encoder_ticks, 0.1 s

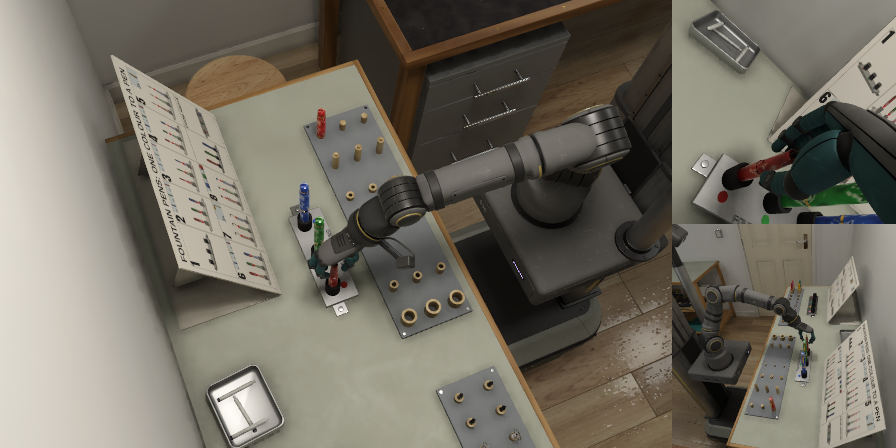R joints -55 22 -59 93 18 41 2, 560 48 960, -2 0 -100, 99 -14 -2, 21, tips 12 23 104, 18 56 105, 3 56 105. Torso joints 434. Base. Camera 776 476 2148, -19 -39 -90, -92 38 3
1421,2298,1372,3102,2255,2511,2067,21,12,23,104,18,56,105,3,56,105,434,0,0,2048

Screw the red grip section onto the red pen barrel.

1682,2257,1591,3072,2482,2581,1532,22,12,22,104,18,56,105,3,56,105,434,0,0,2048
